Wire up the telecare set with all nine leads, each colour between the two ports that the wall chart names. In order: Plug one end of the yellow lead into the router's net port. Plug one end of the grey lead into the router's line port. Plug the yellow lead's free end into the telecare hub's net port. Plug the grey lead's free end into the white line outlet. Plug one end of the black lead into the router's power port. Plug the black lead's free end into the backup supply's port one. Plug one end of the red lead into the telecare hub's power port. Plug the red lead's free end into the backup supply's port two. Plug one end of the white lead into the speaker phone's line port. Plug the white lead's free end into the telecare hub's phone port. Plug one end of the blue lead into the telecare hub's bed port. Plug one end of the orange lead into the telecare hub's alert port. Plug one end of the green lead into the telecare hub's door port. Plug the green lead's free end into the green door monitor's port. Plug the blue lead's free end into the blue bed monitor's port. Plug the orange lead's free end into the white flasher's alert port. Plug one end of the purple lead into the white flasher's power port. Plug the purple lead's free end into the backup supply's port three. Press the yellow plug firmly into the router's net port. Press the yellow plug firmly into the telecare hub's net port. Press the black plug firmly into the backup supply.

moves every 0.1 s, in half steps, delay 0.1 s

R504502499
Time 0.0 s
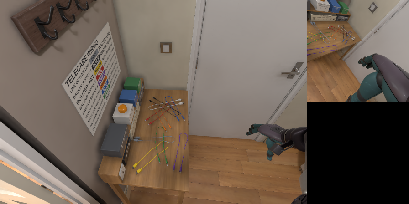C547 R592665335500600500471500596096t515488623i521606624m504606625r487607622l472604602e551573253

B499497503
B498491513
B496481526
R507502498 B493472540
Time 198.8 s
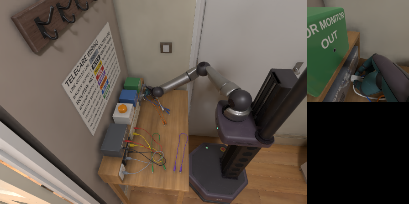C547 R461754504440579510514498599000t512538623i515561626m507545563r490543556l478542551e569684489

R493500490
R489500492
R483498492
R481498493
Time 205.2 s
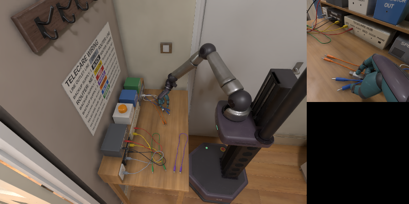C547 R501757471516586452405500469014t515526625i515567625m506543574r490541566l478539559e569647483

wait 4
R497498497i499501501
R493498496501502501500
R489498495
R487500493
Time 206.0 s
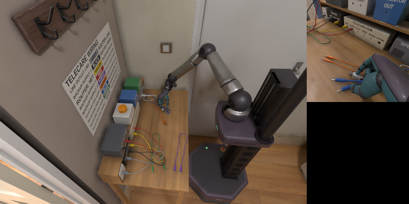C547 R500757471516586452405500469014t515526625i515568626m506543574r490541566l478539559e569647483

R487500493
R487500493
R490498493i501499499
R490498493
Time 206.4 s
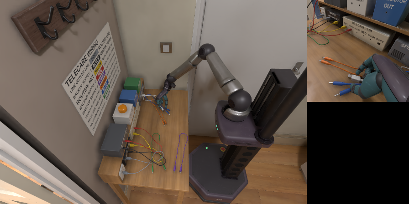C547 R498757471515586452405500470015t515526625i515569626m506543574r490541566l478539559e568647483

R490494493
R487490496
R480482503
R475478512
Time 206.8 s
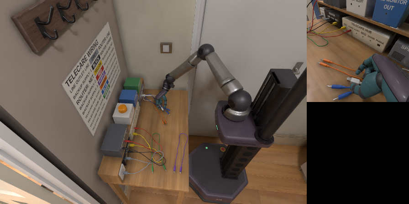C547 R496756470515586452405500470014t515526625i516568625m506543574r490541566l478539559e567647482

R480482512
hold
R499496501
hold
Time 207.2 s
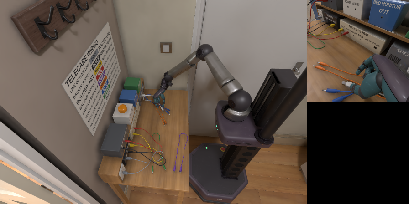C547 R493754472515586452405500470014t515526625i516568625m506543574r490541566l478539559e565647481

hold
R521504498
R540506496501498499500
R551510496
R544510495
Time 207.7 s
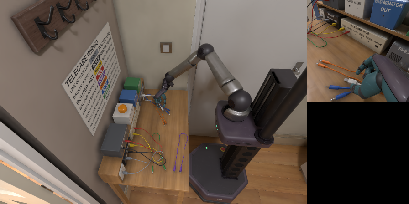C547 R496755472516587452405501469014t515526625i516568625m506543574r490541566l478539559e566646482

R528512497
R514512497
R507510498
hold
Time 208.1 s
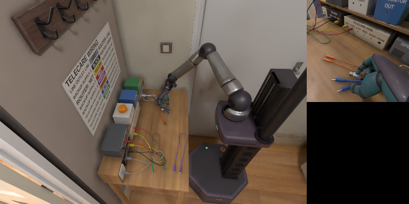C547 R501757471516587453405501469014t515526625i516568625m506543574r490541566l478539559e569646483

R501502499i499500500
hold
R501502499
hold
Ri499501501
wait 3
R499502499i499502500
R494502497
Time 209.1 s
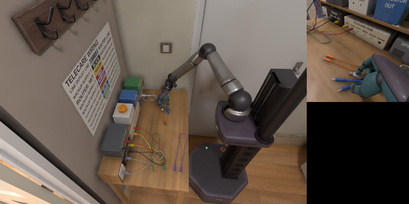C547 R501757471516587453405500469014t515526625i515567626m506543574r490541566l478539559e569647483

R490502496
R487500493
R487500493i499504500
R487502493
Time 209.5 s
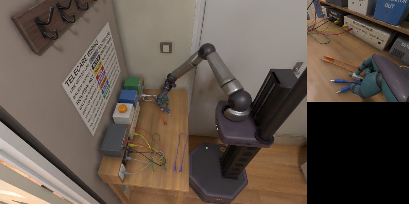C547 R499757471516587453405501469013t515526625i515566625m506543574r490541566l478539559e568647483

R487500493i499502500
R487498493i500499500
R487496493
R489496495
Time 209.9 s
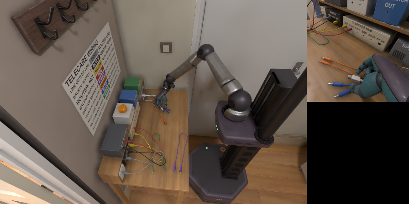C547 R497758470516587453405501469015t515526625i515570625m506543574r490541566l478539559e567647482

R489490497
R487484502i500499500
R485476510
R485474519
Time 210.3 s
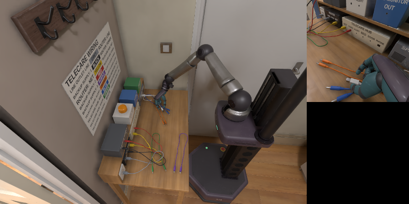C547 R495756470516587453405501469015t515526624i515568625m506543574r490541566l478539559e565647482

R489480517
hold
hold
hold
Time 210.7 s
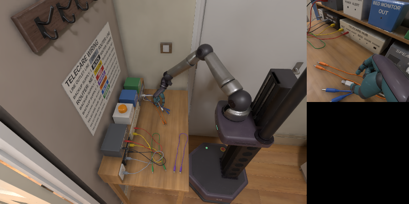C547 R492753472516587453405501469014t515526624i515568625m506543574r490541566l478539559e564647481

hold
R520506494499500501500
R537512491499502501500
R546516489
R542516491
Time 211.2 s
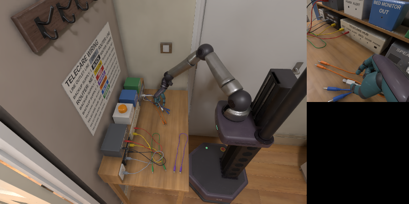C547 R495754472516586452405501469014t515526624i515568625m506543574r490541566l478539559e566647482

R530516492
R515514495
R507510498
R501506499
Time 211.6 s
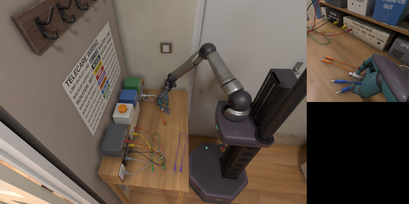C547 R500757471515586452405500470014t515526624i515568625m506543574r490541566l478539559e569647483

R499504499
R496504496
R493504496
R491504495
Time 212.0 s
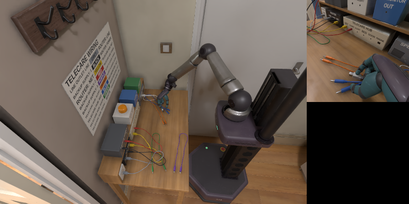C547 R500757471515586452405500470014t515526624i516566625m506543574r490541566l478539559e569647483

R489504495i499503501
R489504495i499505501
R489504495
R489506495i499504501
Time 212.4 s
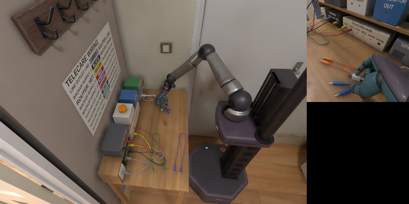C547 R498757470515586452405500470013t515526625i516566625m506543574r490541566l478539559e568648483

R489502495i499502500
R490500493i499501500
R491500495i500498500
R493500496i500498500
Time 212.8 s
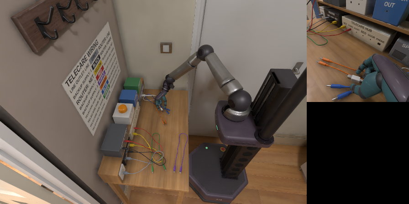C547 R496758470516586452405500470016t515526624i515570626m506543574r490541566l478539559e566649483

R496500496
hold
hold
hold
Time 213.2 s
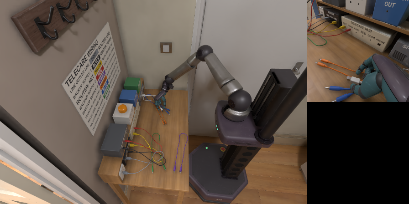C547 R494759469516586452405500470015t515526624i515569626m506543574r490541566l478539559e565649482

hold
R500506500500496500500
R499514501500494500500t500505500i501493500
hold
R500508500501496501500t500505500i501493500
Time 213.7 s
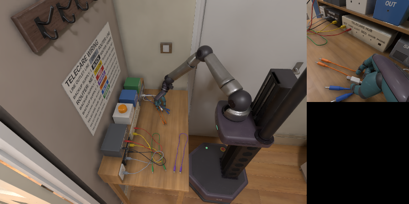C547 R494760469516586452405500468013t515527625i515567626m506543574r490541566l478539559e565650483

Rt499505500i500493500
Rt499505500i500493500
R500500497500500500500t499506499i501493499
Rt499507499i501492499
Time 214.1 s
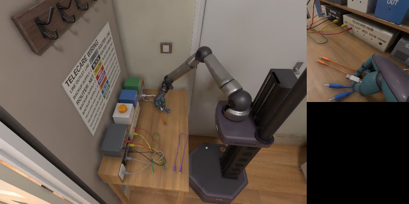C547 R494761470517587453406500467005t516531625i516558626m506543574r490541566l478539559e564651483

Rt499506498i501495498
Rt500512496i502489496m500500498r500500498l501500499
Rt500519495i503484494m500500497r500500497l501501497
Rt500519494i503483494m500500497
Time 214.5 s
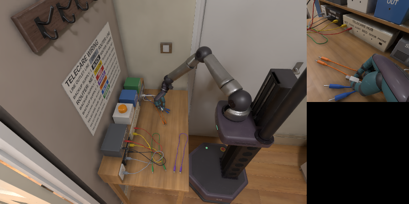C547 R494761470517586453406500467003t516531625i516555626m506543574r490541566l478539559e564651483

Rm500500497r500500497l501500497
Rm500500497r500500497l500500498
Rm500500497l500500498
Rm500500497r500500497l500500498
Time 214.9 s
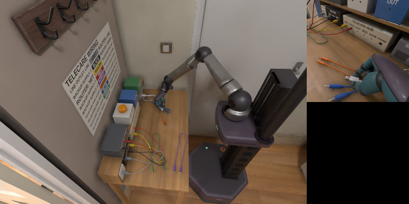C547 R494761470517586453406500467001t516533625i518555626m506543569r490540562l479540555e564651483

hold
Rm500500497r500500497l500501498
hold
R500496497500502500500
R497488497500506500500m500501498r499501499l500501499
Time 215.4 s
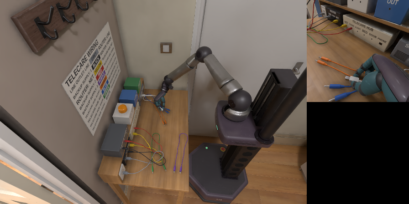C547 R494761470517586453406500467001t516533625i518555626m506543565r491540558l479541552e564651483

R491476497500516500500
R484468499501528501500
R474466498501542501500m500501499r500501499
R470474496500550500500
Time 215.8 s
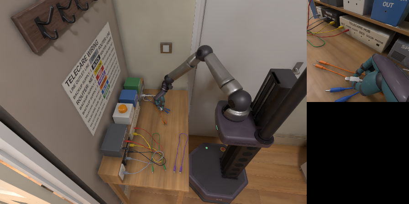C547 R493758469513586452403500474001t514534625i518556627m506544563r490541557l478541552e566648482

R466484495499556501500
R463492495499558501500
R463498495500560500500r500501499l500500499
R462502494500560500500
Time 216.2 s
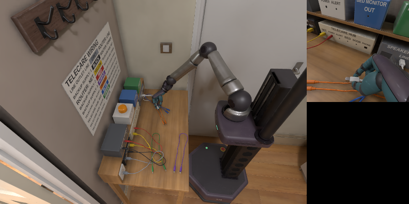C547 R486755469498586449400500504002t514534625i518556627m506545562r490542557l478542551e570644482

R463510492501558501500
R466522492501556501500
R473528493500546500500
R482528496500534500500
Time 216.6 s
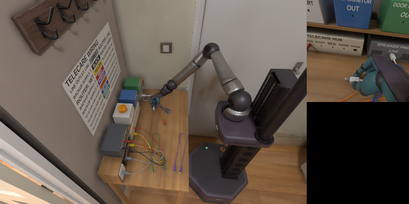C547 R479756468481586453407500538001t514534624i518556627m506545562r490543556l478542551e577650487

R490520499t501509498i500491497
Rt501500500i500499500
Rt500498500i500502500
R501500499t500496500i500504500
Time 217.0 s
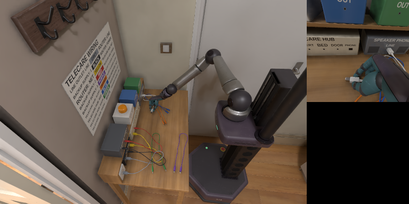C547 R476760468474586456414500551003t513533625i518556627m506545562r490543556l478542551e582663492

Rt500491500i499515500m500499503r500499502l500499501
Rt501490499i498513498m500499506r500497503l501498505
Rt502493499i498507498r500498506l500499504
Rt501500500m500500506r500499504l501498504
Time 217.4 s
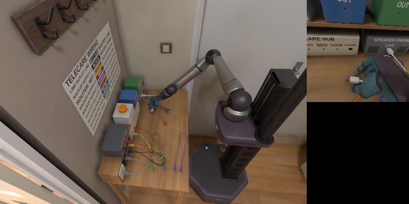C547 R476761468474586456414500551016t514525625i517568627m506544565r490541557l478540552e583663492

Rt501503500i499499500m500500506l501499504
Rm500500502r500500502l501500504
Rm500500502r500500502
Ri500499500m500500502r500500502l500500502
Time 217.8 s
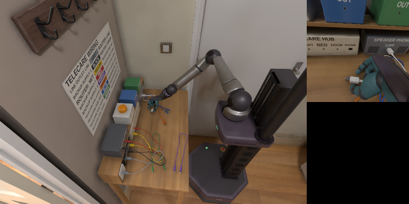C547 R476761468474586456414500551016t515525624i515569625m506544572r490540562l479539558e583663492

Rm500500502r500500502
Rr500500502
Rm500500501r500500502
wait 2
R494502497501478499500
R489500500501460499500
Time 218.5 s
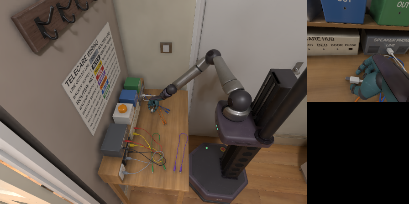C547 R476761468474586456414500551015t515525624i515568625m506544574r490540566l479539560e583663492

R484494502501460499500e394412440
R487492504t499503500i500498500e433448457
R490490504t500507499i501493499m500500498r500500498l500501498e467474477
R493488504t500510498i501490498m500500497r500500497l501500497e484486488
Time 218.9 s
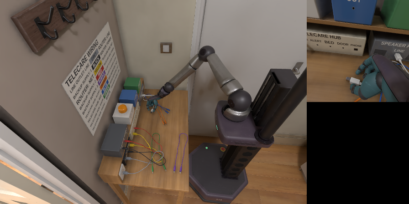C547 R474761468484587453406501534015t516526624i515568625m506544574r490540566l479539560e568651484

R492488503t499498500i499502500m500500501r500500501l500500501e487490490
R490490502m500500502l500500502e487492490
R490490502r500500502e484494490
R490492502t500497501e489494492
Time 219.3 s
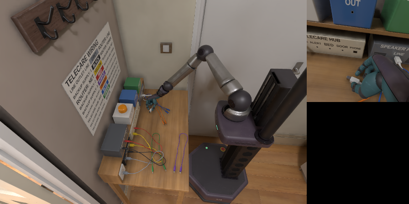C547 R473759469484587453406501533011t515529624i515565625m507544574r490540566l479539559e566649483

R489492503e486496492
R489492503e486496492
R489492503e486496492
R490494504e486498492
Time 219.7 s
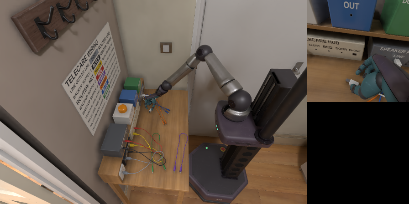C547 R471758469484587452406501533015t515525625i515567625m507544575r490540566l479539560e564648481

R492494503e490498493
R493496502e491498495
R497496500e497498497
Re497498497
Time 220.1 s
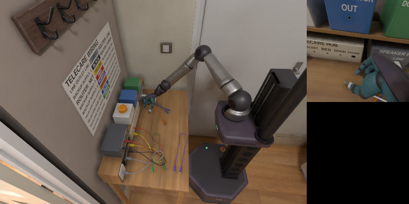C547 R469757470484587452406501533015t515525625i515567625m507544575r490540566l479539560e562648480

hold
hold
hold
R503494500500516503500
R507492498500528503500
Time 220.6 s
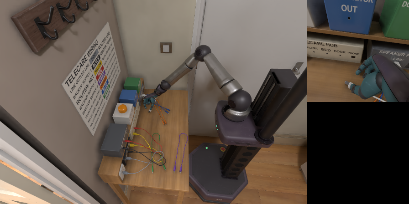C547 R469757470484587453406501533015t515525625i515567625m507544575r490540566l479539560e562647480

R520494494499528501500
R528500488500516500500
R524514487
R515522490
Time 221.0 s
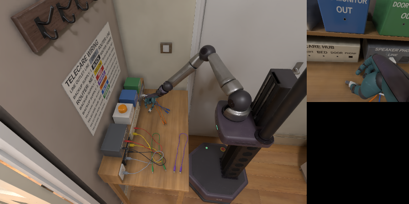C547 R471757470477586455411500545015t515525625i515567625m507544575r490540566l479539560e571652486

R508520494
hold
hold
hold
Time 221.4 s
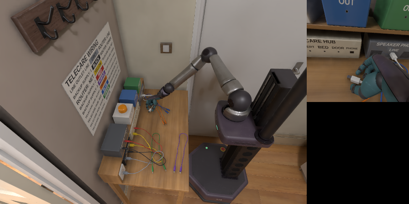C547 R473760469477586455411500546015t515525625i515567625m507544575r490540566l479539560e575657489

R504500499
R508500497
R510500496
R511498494
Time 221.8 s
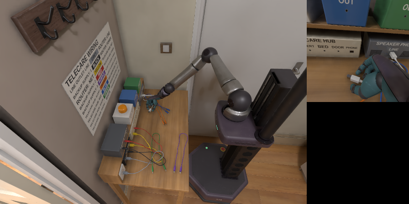C547 R473760469477586455411500546015t515525625i515567625m507544575r490540566l479539560e575657489

R510496493
R511494494
R511492494
R511490494
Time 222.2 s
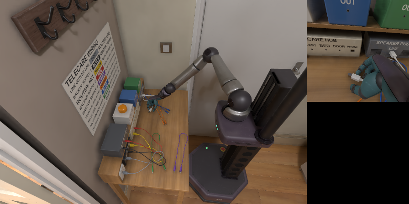C547 R475760468477586455411500546015t515525625i515567625m507544575r490540566l479539560e577658490

R513490493
R511492491
R513492493
R513494493
